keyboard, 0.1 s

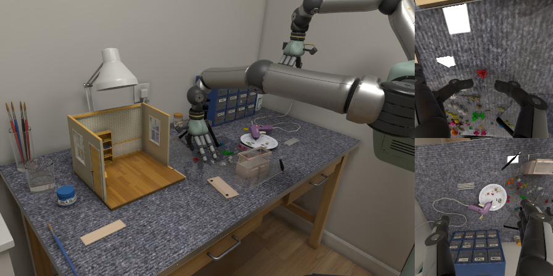R 374 237 1241, 0 100 0, -72 0 -70, 126, tips 0 -75 145, 23 74 147, 0 74 147, -23 74 147. L -3 537 1047, 5 100 -6, -56 8 83, 34, tips 0 27 129, 23 -103 129, 0 -25 130, -23 -103 129. Camera 573, 3 41 91, 100 -8 0

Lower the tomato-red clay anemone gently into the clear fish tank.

-
